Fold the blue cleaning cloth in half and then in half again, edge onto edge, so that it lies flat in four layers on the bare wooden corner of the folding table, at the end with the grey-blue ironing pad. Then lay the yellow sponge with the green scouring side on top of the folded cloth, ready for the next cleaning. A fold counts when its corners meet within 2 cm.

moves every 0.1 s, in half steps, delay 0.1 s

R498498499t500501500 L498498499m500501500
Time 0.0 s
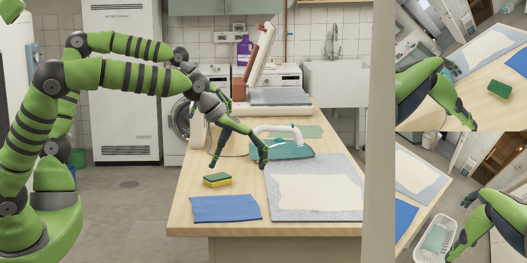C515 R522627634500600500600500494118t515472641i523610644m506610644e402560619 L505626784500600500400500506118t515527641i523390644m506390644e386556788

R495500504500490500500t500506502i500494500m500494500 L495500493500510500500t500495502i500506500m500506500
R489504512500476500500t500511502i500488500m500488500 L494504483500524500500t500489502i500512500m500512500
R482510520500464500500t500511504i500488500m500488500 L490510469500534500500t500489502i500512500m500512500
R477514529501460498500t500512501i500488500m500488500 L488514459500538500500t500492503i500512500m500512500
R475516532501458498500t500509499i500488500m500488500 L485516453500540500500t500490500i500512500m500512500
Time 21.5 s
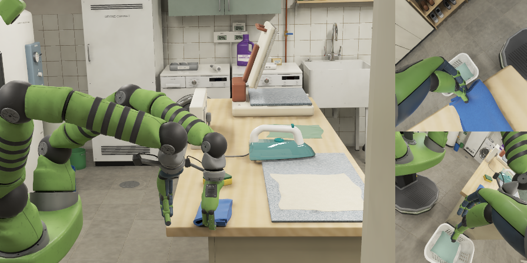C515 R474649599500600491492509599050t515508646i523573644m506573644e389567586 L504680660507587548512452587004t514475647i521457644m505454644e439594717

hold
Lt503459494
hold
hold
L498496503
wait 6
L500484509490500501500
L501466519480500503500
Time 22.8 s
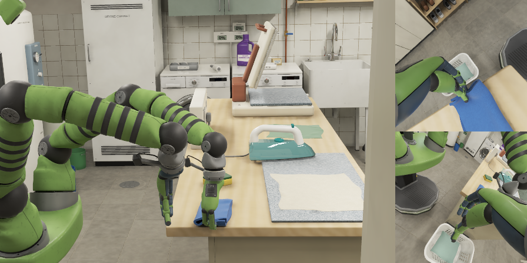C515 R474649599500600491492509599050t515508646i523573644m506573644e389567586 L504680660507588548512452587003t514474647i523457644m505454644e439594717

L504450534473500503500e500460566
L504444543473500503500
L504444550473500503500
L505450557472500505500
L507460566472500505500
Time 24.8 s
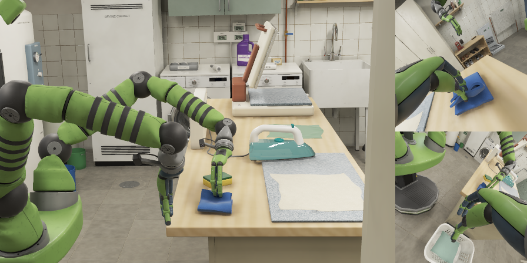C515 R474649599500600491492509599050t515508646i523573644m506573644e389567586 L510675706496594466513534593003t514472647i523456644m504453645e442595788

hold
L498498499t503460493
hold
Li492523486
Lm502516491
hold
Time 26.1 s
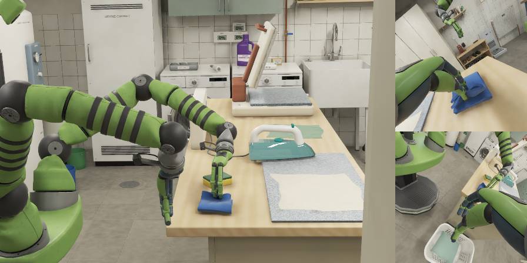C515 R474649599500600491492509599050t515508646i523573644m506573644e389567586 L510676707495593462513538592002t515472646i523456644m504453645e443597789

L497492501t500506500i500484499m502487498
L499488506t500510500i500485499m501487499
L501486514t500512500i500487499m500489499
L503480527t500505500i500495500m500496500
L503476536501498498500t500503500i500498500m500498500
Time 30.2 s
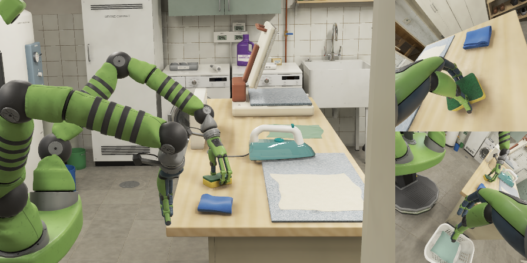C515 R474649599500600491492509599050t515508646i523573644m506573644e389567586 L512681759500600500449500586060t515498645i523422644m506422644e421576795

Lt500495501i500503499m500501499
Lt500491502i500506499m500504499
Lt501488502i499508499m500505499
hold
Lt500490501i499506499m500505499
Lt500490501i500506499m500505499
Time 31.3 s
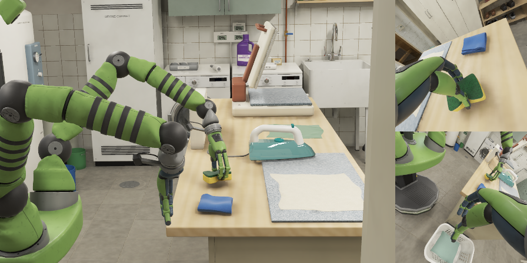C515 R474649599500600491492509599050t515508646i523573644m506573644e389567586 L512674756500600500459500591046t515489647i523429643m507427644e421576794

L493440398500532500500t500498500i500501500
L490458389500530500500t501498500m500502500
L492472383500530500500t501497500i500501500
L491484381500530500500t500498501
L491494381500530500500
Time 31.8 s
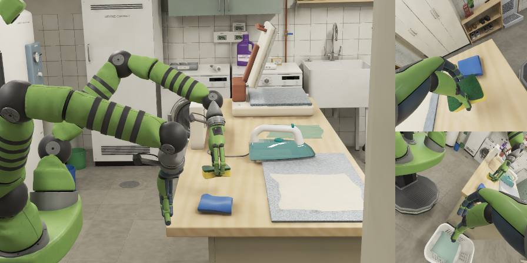C515 R474649599500600491492509599050t515508646i523573644m506573644e389567586 L510663731500600500483500599050t515492646i523427644m507426644e424574786

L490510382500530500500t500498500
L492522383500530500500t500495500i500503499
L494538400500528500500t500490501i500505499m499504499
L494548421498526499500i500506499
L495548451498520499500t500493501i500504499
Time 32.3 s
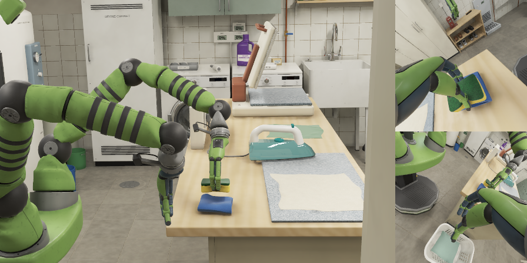C515 R474649599500600491492509599050t515508646i523573644m506573644e389567586 L509667704500600501507499600049t515491646i523428644m506427644e435580774

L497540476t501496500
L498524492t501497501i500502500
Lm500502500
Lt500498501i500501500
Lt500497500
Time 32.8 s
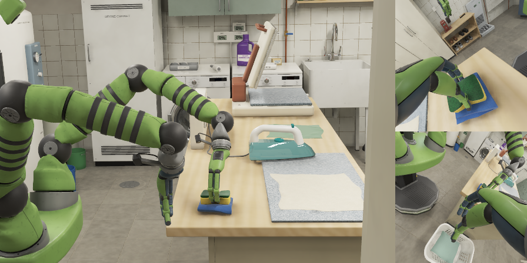C515 R474649599500600491492509599050t515508646i523573644m506573644e389567586 L509674699500600500514500599050t515492646i524428644m506427644e440585771

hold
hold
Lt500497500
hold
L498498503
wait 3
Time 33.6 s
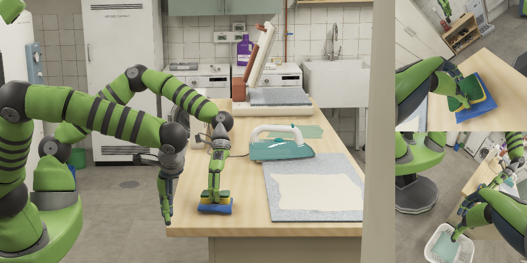C515 R474649599500600491492509599050t515508646i523573644m506573644e389567586 L509674700500600500514500599050t515492646i524427644m506426645e440585771

Lt500498500i499502499m500502499
Lt500502500i500497500m500498500
Lt500509499i500490500m500491500
Lt500512498i500487500m500488499
Lt500510498i500489499m500489499
Lt500507498i500495499m500494499
Lt500505499i500499500m500498500
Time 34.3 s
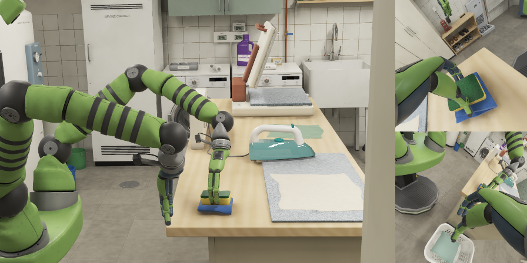C515 R474649599500600491492509599050t515508646i523573644m506573644e389567586 L509674700500600500514500599077t515505644i523413644m506413644e440585771

hold
Lm500501500
L499496502
L499490502t500499500
L497474501
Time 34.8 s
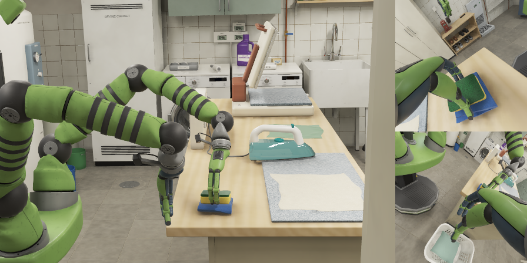C515 R474649599500600491492509599050t515508646i523573644m506573644e389567586 L509674700500600500514500599081t515509643i523413644m506412644e440585771

L495454504t500498500
L490430510t500498501
L483414518
L474410527t500499500
L467412534
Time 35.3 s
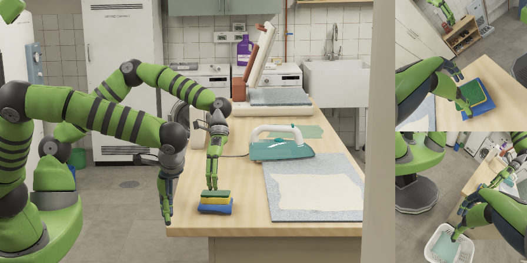C515 R474649599500600491492509599050t515508646i523573644m506573644e389567586 L507661702500600500514500599078t515506644i523413644m506413644e436580772

L462418543
L458424550
L455434553
L454442550
L460452544
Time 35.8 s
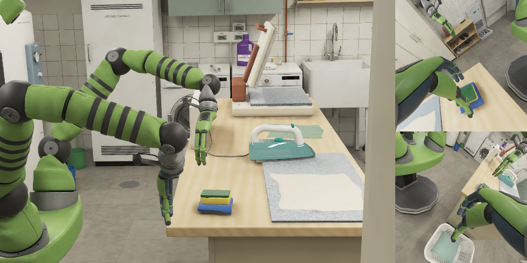C515 R474649599500600491492509599050t515508646i523573644m506573644e389567586 L498643712501600500514500599078t515505644i523413644m506413644e423570778

L465464538
L477480524
hold
hold
hold
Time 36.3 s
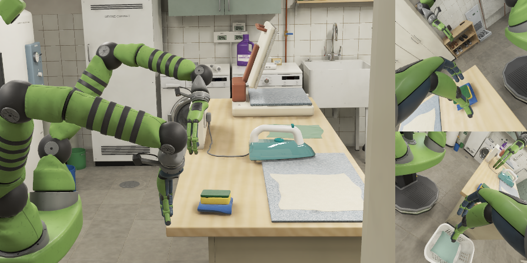C515 R474649599500600491492509599050t515508646i523573644m506573644e389567586 L492637718500600500514500599078t515505644i523413644m506413644e415566782

hold
hold
hold
hold
hold
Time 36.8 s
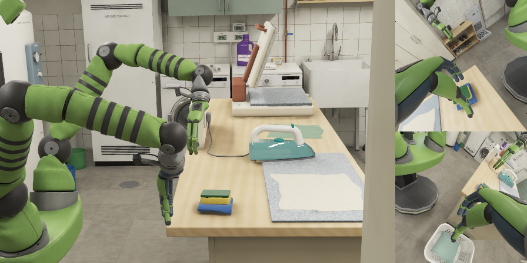C515 R474649599500600491492509599050t515508646i523573644m506573644e389567586 L492637718500600500514500599078t515505644i523413644m506413644e415566782

hold
hold
hold
hold
hold
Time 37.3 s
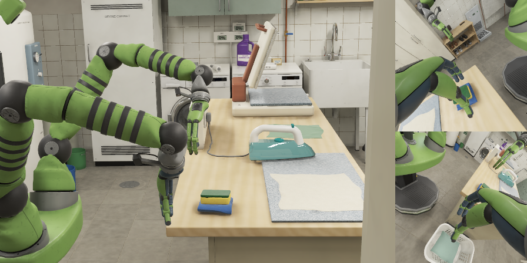C515 R474649599500600491492509599050t515508646i523573644m506573644e389567586 L492637718500600500514500599078t515505644i523413644m506413644e415566782

done
